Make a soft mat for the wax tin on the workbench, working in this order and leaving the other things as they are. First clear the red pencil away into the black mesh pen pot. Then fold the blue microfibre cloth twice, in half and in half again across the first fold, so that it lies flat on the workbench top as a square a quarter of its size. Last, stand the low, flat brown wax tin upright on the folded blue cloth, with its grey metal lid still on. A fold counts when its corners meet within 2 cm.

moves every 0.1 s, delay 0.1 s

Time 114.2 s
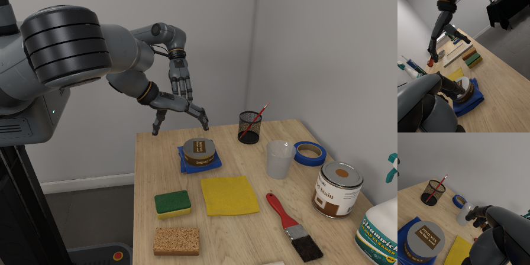C533 R486616432514599502598486516096t517475616i530618616m506619618r481619614e459530347 L482622497502599490475511596096t517513622i529395624m506393625r482393621e396593556

hold
hold
hold
hold
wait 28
done
